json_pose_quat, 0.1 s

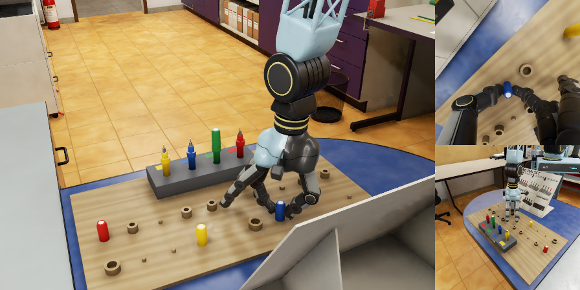R 493 -265 42, 5 1 -100, 99 12 6, 13, tips 0 -19 175, 30 106 171, 0 17 177, -30 104 172. Camera 254 378 566, 44 -75 -49, -87 -49 -3
{"arm": {"position": [0.493, -0.265, 0.042], "rotation": [0.017, 0.664, 0.747, 0.022], "gripper": 0.013, "thumb": [0.000, -0.019, 0.175], "index": [0.030, 0.106, 0.171], "middle": [0.000, 0.017, 0.177], "ring": [-0.030, 0.104, 0.172]}}

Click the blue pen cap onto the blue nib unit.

{"arm": {"position": [0.493, -0.265, 0.047], "rotation": [0.018, 0.665, 0.747, 0.021], "gripper": 0.000, "thumb": [0.000, -0.004, 0.169], "index": [0.030, 0.101, 0.174], "middle": [0.000, -0.007, 0.167], "ring": [-0.030, 0.099, 0.175]}}
